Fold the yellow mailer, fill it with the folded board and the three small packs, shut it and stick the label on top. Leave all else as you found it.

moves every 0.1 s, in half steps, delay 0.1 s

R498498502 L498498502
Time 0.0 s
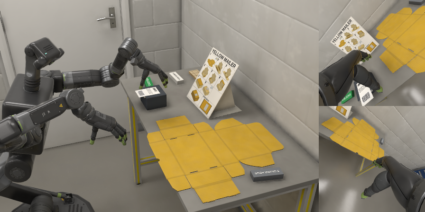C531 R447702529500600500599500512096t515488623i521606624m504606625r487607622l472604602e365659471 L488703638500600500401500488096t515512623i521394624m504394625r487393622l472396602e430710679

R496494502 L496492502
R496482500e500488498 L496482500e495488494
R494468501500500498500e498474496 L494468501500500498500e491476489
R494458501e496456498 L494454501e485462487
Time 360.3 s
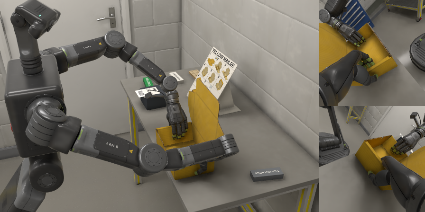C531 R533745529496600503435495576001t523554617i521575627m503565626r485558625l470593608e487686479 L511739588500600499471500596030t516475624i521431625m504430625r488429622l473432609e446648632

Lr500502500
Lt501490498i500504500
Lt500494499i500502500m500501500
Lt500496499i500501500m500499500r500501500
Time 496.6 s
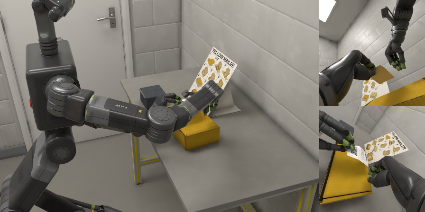C531 R545713593501598518507482598003t515537624i521556626m504556625r488556622l472558609e496667502 L518708604591513539488599494000t515460625i521449626m504448624r488453621l472451609e401729621

R504508516494498499500 L515508487495500513500e515496493
R504508516494498499500 L513510489495500513500
R502508516494498499500 L513512491493500513500e511496493
R501506514494498501500 L509512493493500513500
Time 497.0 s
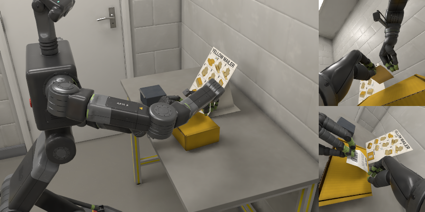C531 R546715596501599514505486599003t515537624i521556626m504556625r488556622l472558609e497667507 L521710602589522539479597491000t515460625i521449626m504448624r488453621l472451609e404729619

R501504514494498501500 L507510493495500513500e510498499
R501502510 L504508496497500508500
R499502506498500498500 L502506500499500506500e509498511
R498500502
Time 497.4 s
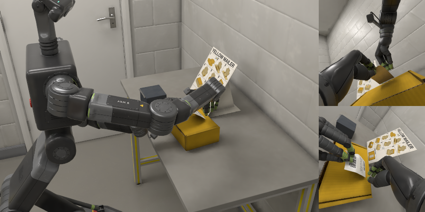C531 R546716598501599511504489599003t515537624i521556626m504556625r488556622l472558609e497667512 L523713600587530538472595488000t515460625i521449626m504448624r488453621l472451609e406728618

hold
hold
L498498500
hold
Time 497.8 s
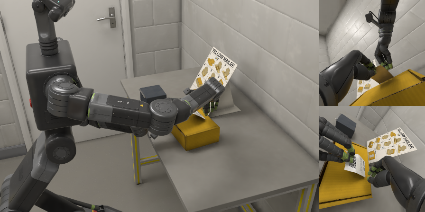C531 R546716598501599510504490599003t515537624i521556626m504556625r488556622l472558609e497667512 L523714601587531538471595488000t515460625i521449626m504448624r488453621l472451609e406728619

R498496502
hold
R496496502
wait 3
R498498502 L498498500
R496498504 L498500500e509498511
R493498509 L498502498
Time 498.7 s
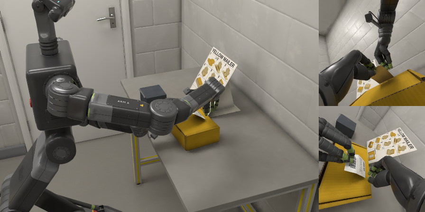C531 R546716598501599510504490599003t515537624i521556626m504556625r488556622l472558609e497667512 L523714600587531538471595488000t515460625i521449626m504448624r488453621l472451609e406728619

R491500511498500500500 L500504500500502498500e512496519
R489502513 L498506500
R489502515498500500500 L498508502
R488504517498500500500 L496508500
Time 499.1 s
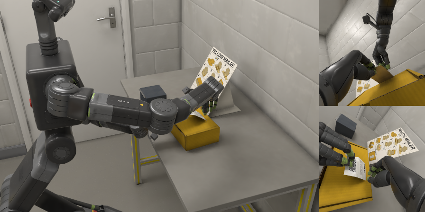C531 R545717600501600509505490599003t515537624i521556626m504556625r488556622l472558609e497667513 L523715600588530537472595488000t515460625i521449626m504448624r488453621l472451609e408727622

R487504515496500500500 L494508499
R489506513 L494508497
R489506513e501494512 L492508497
R489506513498500500500 L492508497
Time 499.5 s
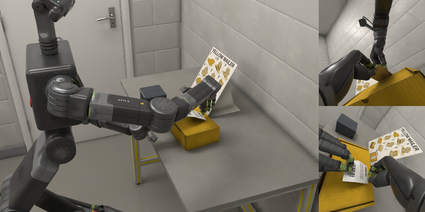C531 R543718603501600508505492600003t515537624i521556626m504556625r488556622l472558609e497667515 L523717600588530537472595488000t515460625i521449626m504448624r488453621l472451609e408727622

R491506515 L494508499
R489510513498500500500 L496510500
R491510511498500500500 L496508500
R491508509 L496506500i500507497m500504497
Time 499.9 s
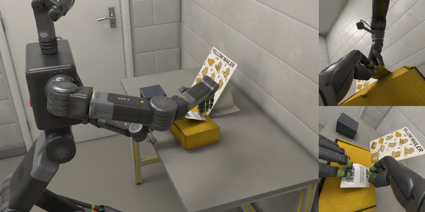C531 R541720606500600506504494600003t515537624i521556626m504556625r488556622l472558609e497666517 L522719599588531537472595488000t515460625i521449626m504448624r488453621l472451609e407727622

R493508507498500500500 L496504500
R494504505 L496502500
R496502504
L496500500
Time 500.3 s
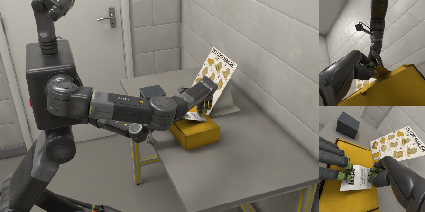C531 R540722607500600505504495600003t515537624i521556626m504556625r488556622l472558609e497667519 L522720599588530537472595488000t515460625i522449626m504448624r488453621l472451609e407727622

hold
hold
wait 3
L498496502
hold
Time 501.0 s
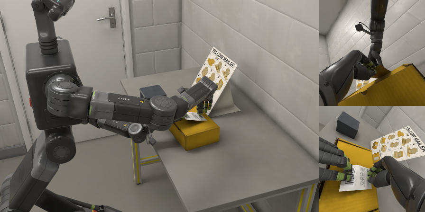C531 R540722607500600505504495600003t515537624i521556626m504556625r488556622l472558609e497667519 L521720599588531537472595488000t515460624i522449626m504448624r488453621l472451609e407727622

hold
hold
R498500500
R496502500
R496506500500500498500
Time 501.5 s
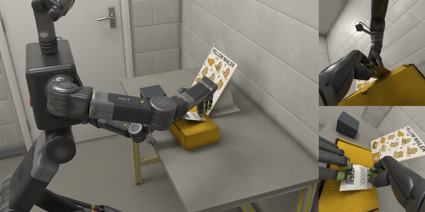C531 R540722607500600505504495600003t515537624i521556626m504556625r488556622l472558609e497667519 L521720599588531537472595488000t515460625i522449626m504448624r488453621l472451609e407727623

R496506500
R496508500
R496508500
R496508500
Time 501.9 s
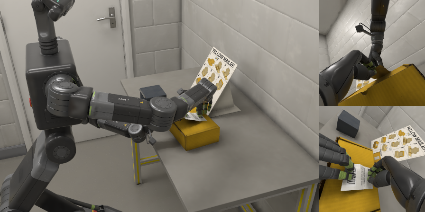C531 R540724607501600505504495600003t515537624i521556626m504556625r488556622l472558609e496668519 L521720599588531537472595488000t515460625i522449626m504448624r488453621l472451609e407727623

R498506500
R498506500
R496506500
R496508500
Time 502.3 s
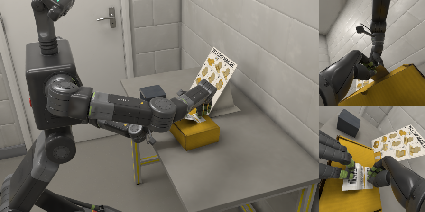C531 R540725607501600505504495600003t515538624i521556626m504556625r488556622l472558609e496669519 L521720599588531537472595488000t515460625i522449626m504448624r488453621l472451609e407727623

R498498500
hold
hold
hold
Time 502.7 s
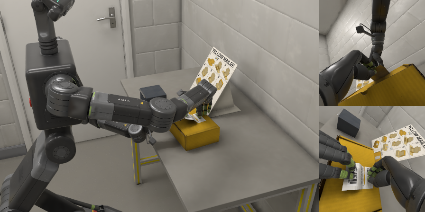C531 R540725607501600505504495600003t515538624i521556626m504556625r488556622l472558609e496669519 L521720599588530537472595488000t515460625i522449626m504448624r488453621l472451609e407727623

hold
hold
Lt501494498i499504499m500502499
Lt500499500i500501500m500501500
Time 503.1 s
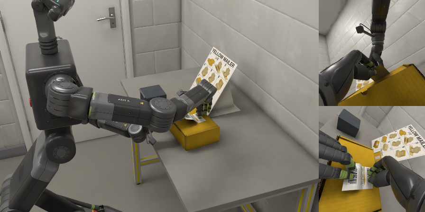C531 R540725607501600505504495600003t515538624i521556626m504556625r488556622l472558609e496669519 L521720599588531537472595488000t515460625i522449626m504448624r488453621l472451609e407727623

R496500502 Lt500501500i500499500m500499500r500499500l500499500
Lt500502500i501496501m500498500r500498500l500498500
Lt500502500i500497500m500497500r500497500l500497500
Rt500501500 Lt500502500i501493501m500497500r500497500l500497500
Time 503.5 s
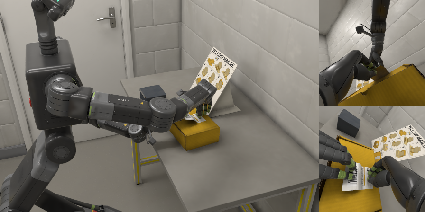C531 R540725607501600505504495600004t515537624i521556626m504556625r488556622l472558609e496669519 L521720599588531537472595488000t515462625i522449626m504447624r488452621l473450609e407727623

Lt500508500i500489500m500492501r500492500l499489500
Lt500508499i500489500r500492500l500488500
R498500500 Lt500508499i499492499r500490501l500491500
Li499497499r500493501l500495500
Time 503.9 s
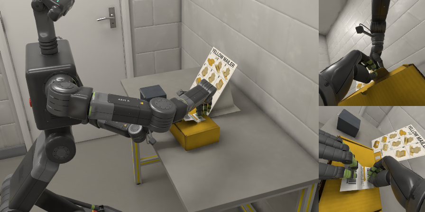C531 R540725607501600505504495600003t515538624i521556626m504556625r488556622l472558609e496669519 L521720599588531537472595488015t515469624i522440626m504439625r488443620l472438609e407727623

Lm500499500l500498500
hold
Lt500499500
hold
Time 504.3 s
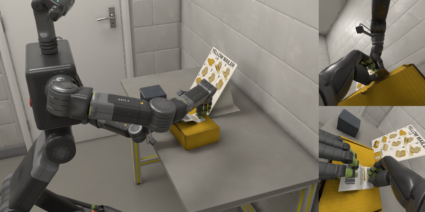C531 R540725607501600505504495600003t515538624i521556626m504556625r488556622l472558609e496669519 L521720599588531537472595488020t515473624i521438625m504438625r488437621l473435609e407727623

R498502502 Lt500498500
Rt500499500 Lt500498500
hold
Lt500498500
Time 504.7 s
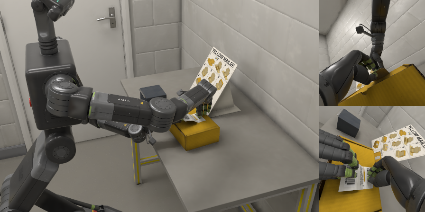C531 R540725607501600505504495600003t515538624i521556626m504556625r488556622l472558609e496669519 L521720599588530537472595488018t515471624i521438625m504438625r488437621l473435609e407727623

Lt500498501
hold
hold
hold
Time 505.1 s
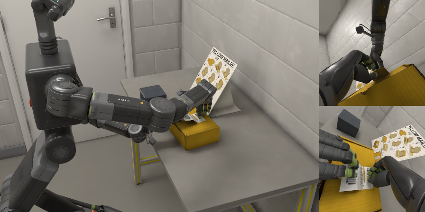C531 R540726607501600505504495600003t515538624i521556626m504556625r488556622l472558609e496669519 L521720599588530537472595488016t515469625i521438625m504438625r488437621l473435609e407727623

L494498499
L487496495
L477492492
L469486487
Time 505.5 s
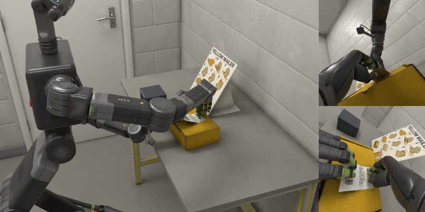C531 R540726607501600505504495600003t515538624i521556626m504556625r488556622l472558609e496669519 L520720599588531537472595488017t515470625i521438625m504438625r488437621l473435609e406727622

Rt499500500 L458482484t500499499
R498502498 L450478485
Rt497500500 L447472489t500496498
L447470495t500498499
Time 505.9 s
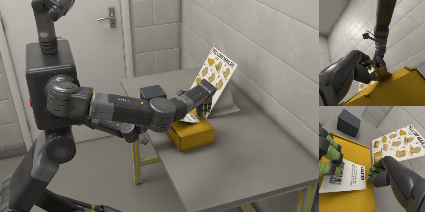C531 R540726607501600505504495600002t516539624i521556626m504556625r488556622l472558609e496669519 L512717596588531537472595488016t515469624i521438625m504438625r488437621l473435609e401729622

L452470499
L454470502
Rt498498501 L454472504500500500500
L454476506498502502500
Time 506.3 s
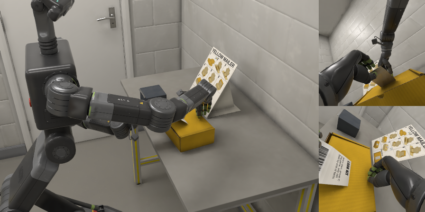C531 R540726607501600505504495600002t516539624i521556626m504556625r488556622l472558609e496669519 L503711596588531537472595488015t515468624i521438625m504438625r488437621l473435609e393730623

L455478512498504502500
Rt497497500 L456480518
L454480520500502502500t500501501
L454480522498502504500
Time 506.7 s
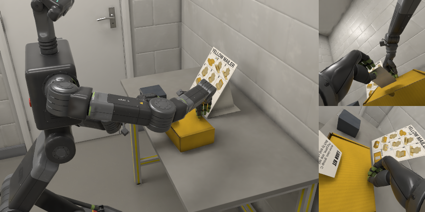C531 R540725607501600505504495600002t515539624i521556626m504556625r488556622l472558609e496669519 L493707598588532535470595488015t515468624i521438625m504438625r488437621l473435609e384730626

L454478526498502504500t500501501
L455480532498502502500
Rt498497501 L453484537498502502500
L455488536498504502500
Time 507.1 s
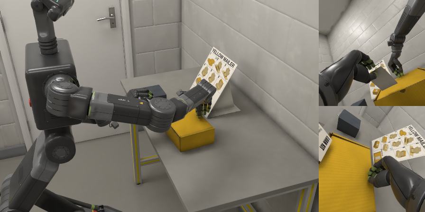C531 R539726607501600505504495600003t515538624i521556626m504556625r488556622l472558609e496669519 L484703603588535533467594487017t515469625i521438625m504438625r488437621l473435609e375729631

L461490534
L469494529500502502500t500500499
L478496522
L485496515500500502500
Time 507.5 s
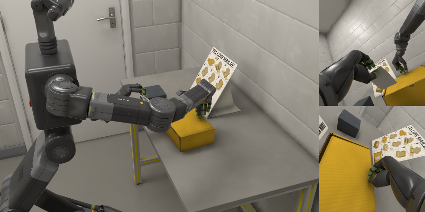C531 R539725607501600505504495600003t515538624i521556626m504556625r488556622l472558609e496669519 L477702610588537531466593487016t515469624i521438625m504438625r488437621l473435609e367727639

L493498507
Rt499497501
hold
hold
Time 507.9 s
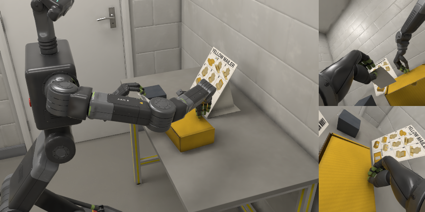C531 R539725607501600505504495600003t515538624i521556626m504556625r488556622l472558609e496669519 L475702611587537531465593487017t515469624i521438625m504438625r488437621l473435609e365726641

hold
hold
L502500500
L504500498
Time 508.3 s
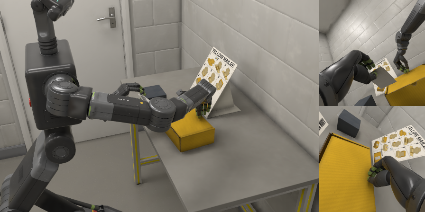C531 R539725607501600505504495600003t515538625i521556626m504556625r488556622l472558609e496669519 L475702611587537531465593487017t515469624i521438625m504438625r488437621l473435609e365726641

Lt501499501
hold
hold
hold
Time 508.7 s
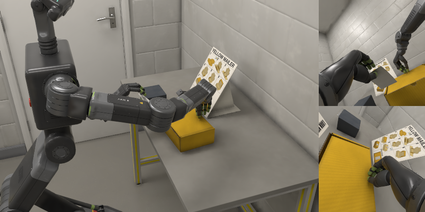C531 R539725607501600505504495600003t515538625i521556626m504556625r488556622l472558609e496669519 L476702611587537531465593487016t516469625i521438625m504438625r488437621l473435609e365726640

Rt499497500
hold
Lt499500499
Rt500503500i500494499m500496500r500496500l500495500
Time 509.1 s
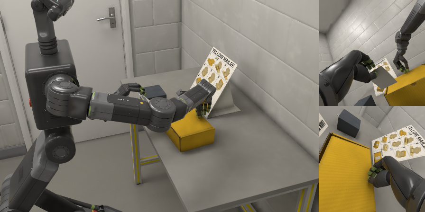C531 R539726607501600505504495600003t515538624i521556626m504556625r488556622l472558609e496669519 L476702611587537531465593487016t516468625i521438625m504438625r488437621l473435609e365726640

R502500498r500495500 L504498498
R502498498t500504500m500495500r500495500 L512496495t500501500
R502494500t500501500i500499500m500501500 L521492490t500501500
R502490500t501507498i500496499m500499500r500499500 L531490487500498500500
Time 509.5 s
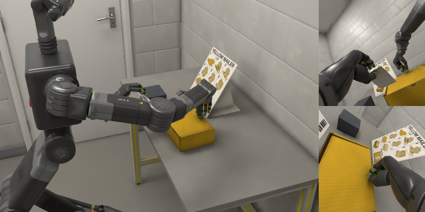C531 R540725607501600505504495600000t515540624i521551625m504552625r488551622l472553609e496669519 L477702610587537531465593487016t515469624i521438625m504438625r488437621l473435609e366726640

R500486500t501514495i499492497m500497499 L537492484
R500484498498498502500t502520492i499489496m500494498 L539494484500498500500
R502482496i499489495 L541494484500498500500
R502480496i499488495m501496498 L543492486500498500500
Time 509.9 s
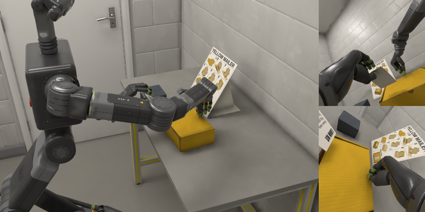C531 R540723607500600504504496600000t514544623i522551626m504550625r488551622l472553609e496668519 L485700607587537532465593487016t515469624i521438625m504438625r488437621l473435609e373729634

R501482494498500502500 L543494486500498500500
R501482494t503516493 L543496486500498500500
R501484494 L543498488500498500500
R501486492 L545498490500498500500
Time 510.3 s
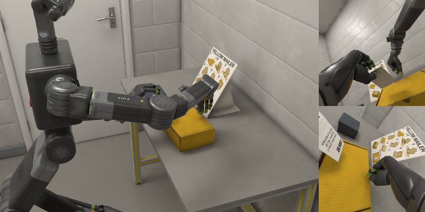C531 R541720606499600504504496600000t515545623i523551625m504550625r488551622l472553609e497666519 L494700605586537534465593486016t515469624i521438625m504438625r488437621l473435609e381730628

R501488488498500502500 L549502491t500500501
R502490484 L553504491500498500500
R504492482498500502500 L556502493
R504492480 L555502491
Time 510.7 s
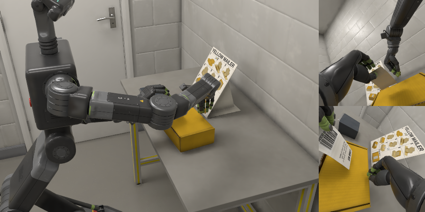C531 R541718603498600503504497600000t515545623i523551625m504550625r488551622l472553609e497665517 L504700603586537535466593486017t515470625i521438625m504438625r488437621l473435609e390730624

R504492478500500502500 L554504493t500499500
R504492476500500502500 L552508493500498500500
R502492480498500502500 L546508494e548490495
R502492484498500502500 L538510494t500500499e545490510
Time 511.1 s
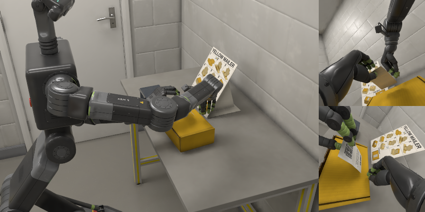C531 R543717598497600503504497600000t515545623i523551625m504550625r488551622l472553609e497665514 L515702601585537536466593485016t515469625i521438625m504438625r488437621l473435609e400729621

R501490490 L530510495e540490514
R499492494 L520514498500498500500
R498492498 L510516499
R498494498 L504516500
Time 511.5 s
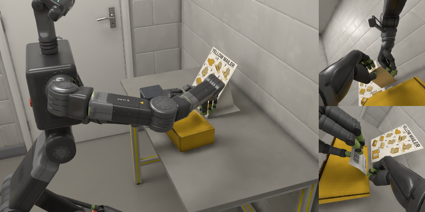C531 R543716596496600502504498600000t515545623i523551625m504550625r488551622l472553609e497664513 L521705600585537537466593485016t515469624i521438625m504438625r488437621l473435609e408727622

L500514500
R498496500 L498510502
hold
hold
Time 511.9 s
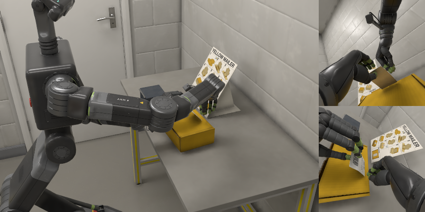C531 R543715596496600502504498600000t515545623i523551625m504550625r488551622l472553609e497664513 L522708600585537537466593485016t515469624i521438625m504438625r488437621l473435609e408727622

L498498500t501500500
hold
hold
hold
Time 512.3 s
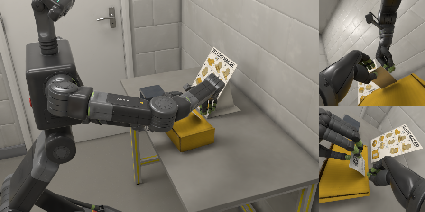C531 R543715596496600502504498600000t515545623i523551625m504550625r488551622l472553609e497664513 L522708600585537537466593485016t516469624i521438625m504438625r488437621l473435609e408727622

hold
Lt499501500
L496496502
L494496503
hold
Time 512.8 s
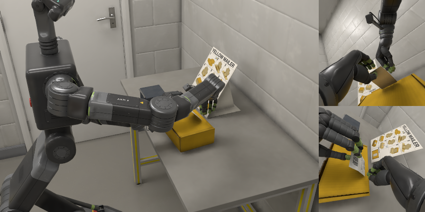C531 R543715596496600502504498600000t515545623i523551625m504550625r488551622l472553609e497664513 L522707600585537537466593485017t515470624i521438625m504438625r488437621l473435609e408727622

hold
Lt500499501
hold
hold
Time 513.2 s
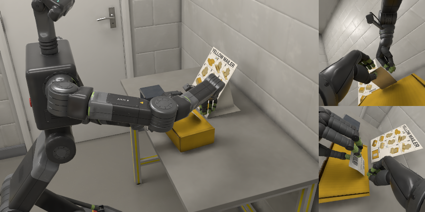C531 R543715596496600502504498600000t515545623i523551625m504550625r488551622l472553609e497664513 L521707600585537537466593485017t515470625i521438625m504438625r488437621l473435609e408727623

hold
hold
hold
Lt500500499
